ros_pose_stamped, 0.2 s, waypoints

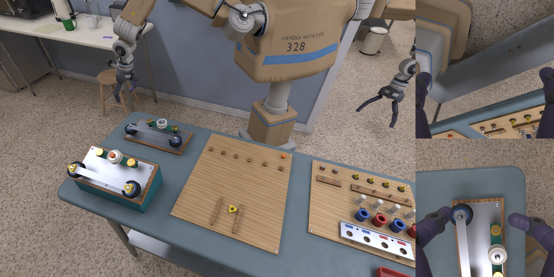R -166 -709 1079, -20 -19 -96, -67 74 -1, 64, tips 0 -46 146, 0 35 137. L 292 340 983, 8 -24 -97, 94 34 0, 126, tips 0 75 146, 0 -74 147. Base. Camera 753 -684 1653, -65 26 -71, 37 93 0
right_pose: {position: {x: -0.1660, y: -0.7090, z: 1.0787}, orientation: {x: 0.354, y: -0.925, z: 0.056, w: 0.130}}
right_gripper: {position: 0.0644}
right_thumb: {thumb_x: 0.0000, thumb_y: -0.0463, thumb_z: 0.1460}
right_index: {index_x: 0.0000, index_y: 0.0347, index_z: 0.1366}
left_pose: {position: {x: 0.2920, y: 0.3402, z: 0.9826}, orientation: {x: 0.571, y: 0.811, z: -0.074, w: 0.105}}
left_gripper: {position: 0.1261}
left_thumb: {thumb_x: 0.0000, thumb_y: 0.0746, thumb_z: 0.1460}
left_index: {index_x: 0.0000, index_y: -0.0740, index_z: 0.1466}
base: {forward: 0.0000, left: 0.0000, turn_left: 0.000}

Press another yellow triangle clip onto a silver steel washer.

right_pose: {position: {x: -0.1299, y: -0.6817, z: 1.0762}, orientation: {x: 0.343, y: -0.935, z: 0.037, w: 0.085}}
right_gripper: {position: 0.0531}
right_thumb: {thumb_x: 0.0000, thumb_y: -0.0383, thumb_z: 0.1380}
right_index: {index_x: 0.0000, index_y: 0.0317, index_z: 0.1305}
left_pose: {position: {x: 0.2921, y: 0.3402, z: 0.9826}, orientation: {x: 0.571, y: 0.811, z: -0.075, w: 0.105}}
base: {forward: 0.0001, left: 0.0001, turn_left: 0.000}
